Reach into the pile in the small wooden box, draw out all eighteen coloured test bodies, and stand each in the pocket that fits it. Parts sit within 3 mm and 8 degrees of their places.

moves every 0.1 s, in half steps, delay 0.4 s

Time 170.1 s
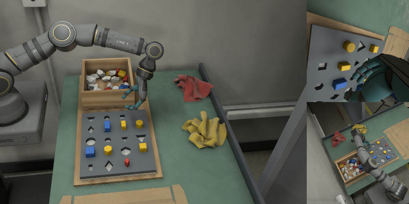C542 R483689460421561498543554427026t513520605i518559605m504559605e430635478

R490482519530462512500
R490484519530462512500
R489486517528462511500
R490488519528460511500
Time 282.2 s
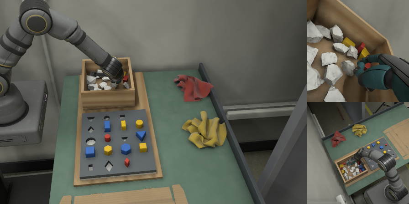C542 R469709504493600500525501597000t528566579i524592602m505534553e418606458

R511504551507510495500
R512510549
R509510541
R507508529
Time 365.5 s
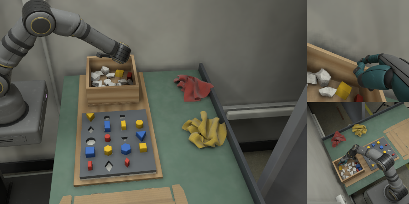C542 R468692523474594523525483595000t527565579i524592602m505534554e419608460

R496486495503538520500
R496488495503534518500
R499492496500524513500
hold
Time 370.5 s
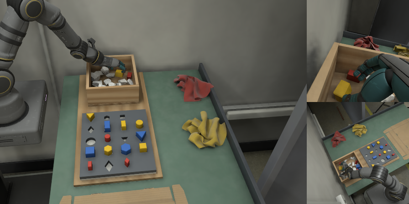C542 R468705531518585549597493476040t513513605i518565605m504566605e406605476

R509532518
R508526514
R505516509
hold
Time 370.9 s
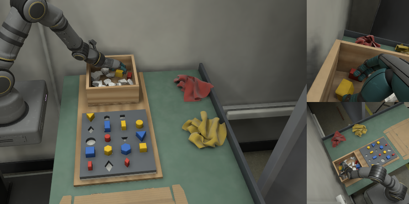C542 R469708533518585549597493476040t513513605i518565605m504566605e407607477

hold
hold
hold
R499502498
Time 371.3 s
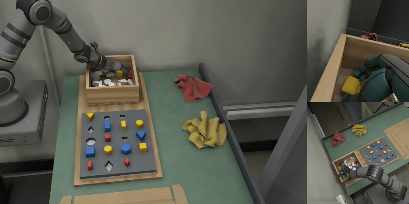C542 R470712535518585549597493477040t513513605i518565605m504566605e410611480

R499504498
hold
R499504498
hold
R499500498
hold
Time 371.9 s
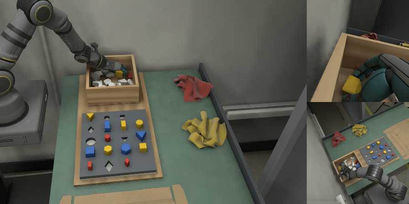C542 R470713535518585549597493477039t513513605i518565605m504566605e410611480

hold
Rt500505500i500495500m500495500
hold
Rt500505500i500495500m500495500
Rt499500500i500499500
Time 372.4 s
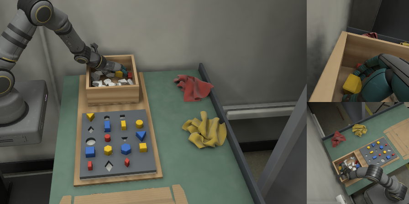C542 R470713535518585549597493477039t513513605i518565605m504566605e411611481

Rt500505499i500497499m500499499
Rt501511498i500493499m500498499
Rt501516497i499491498m500496499
Rt501514497
Rt501514497i499490498m500495499
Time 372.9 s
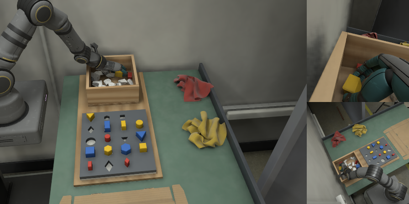C542 R470713535518585549597493477034t513515605i518562606m504562606e411611481

hold
hold
R499492498
R498482494
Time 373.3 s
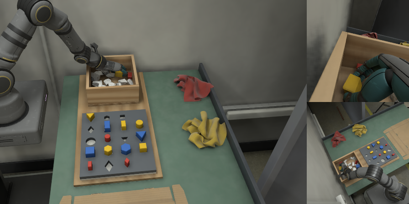C542 R470713535518585549597493477032t513517604i517561605m504562605e411611481

R496462489
R496450484500498500500
R496448484498490494500
R494458485495484487500
R492472486492474479500
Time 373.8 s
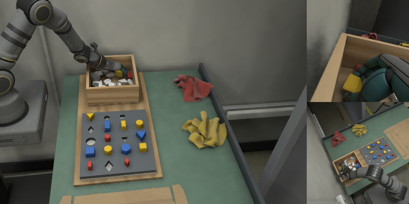C542 R470712535518585549597493477031t513517604i517561605m504561605e410611480

R491484488493468475500
R491492486495464474500
R491494482497460475500
R493494477498458477500
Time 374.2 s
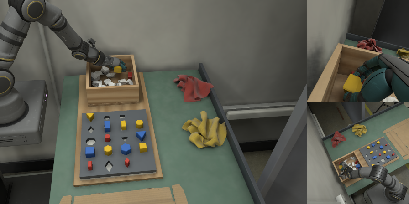C542 R469705533519585549598489482031t513517604i517561605m504561605e407606476

R494494472500454478500
R497492469502454482500
R497488465503452486500
R500482460502452489500
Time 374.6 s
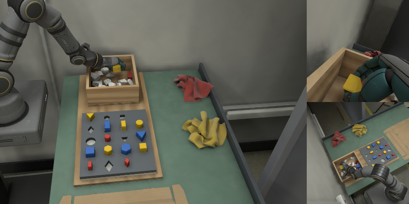C542 R468703531521584550597476501031t513517604i517561605m504561605e407605473

R501478457503452492500
R501472452502450495500
R502466450501450497500
R506460447500450500500
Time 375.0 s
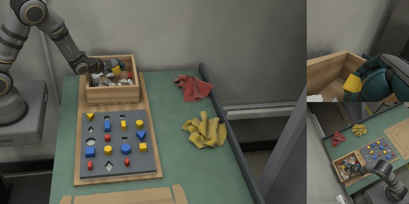C542 R467702526517582555591466524031t513517604i517561605m504561605e411604468

R508458441499450503500
R510454436497450503500
R511452432493450505500
R509450428492450507500
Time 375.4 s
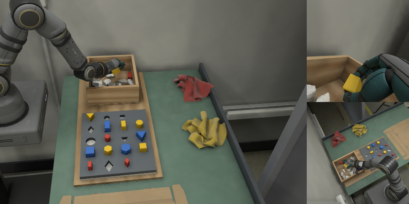C542 R467697519505581558581463546031t513517604i517561605m504561605e412603459

R509448426490450508500
R509450428490452508500
R509452428488452509500
R511460427488452509500
